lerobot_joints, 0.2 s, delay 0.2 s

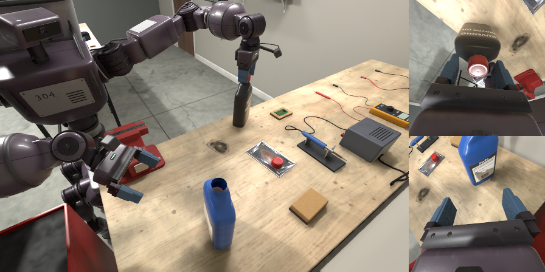R joints 100 35 -71 97 -136 45 -128, 704 151 172, 57 65 -50, 75 -66 0, 94. L joints 109 120 -91 94 106 -91 -153, 480 650 223, 0 0 -100, 51 -86 0, 66. Torso joints 174. Camera 1033 134 563, -65 37 -66, 52 86 -3
{"right_j1.pos": 99.6, "right_j2.pos": 35.2, "right_j3.pos": -70.8, "right_j4.pos": 96.7, "right_j5.pos": -136.0, "right_j6.pos": 44.6, "right_j7.pos": -128.2, "right_grip.pos": 100, "left_j1.pos": 108.7, "left_j2.pos": 120.2, "left_j3.pos": -91.4, "left_j4.pos": 93.8, "left_j5.pos": 106.1, "left_j6.pos": -91.3, "left_j7.pos": -153.2, "left_grip.pos": 70, "t1.pos": 174.2}

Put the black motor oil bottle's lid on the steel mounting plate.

{"right_j1.pos": 99.6, "right_j2.pos": 35.2, "right_j3.pos": -70.8, "right_j4.pos": 96.6, "right_j5.pos": -136.0, "right_j6.pos": 44.6, "right_j7.pos": -128.2, "right_grip.pos": 100, "left_j1.pos": 108.6, "left_j2.pos": 120.1, "left_j3.pos": -91.3, "left_j4.pos": 93.7, "left_j5.pos": 106.1, "left_j6.pos": -91.3, "left_j7.pos": -153.6, "left_grip.pos": 31, "t1.pos": 174.2}
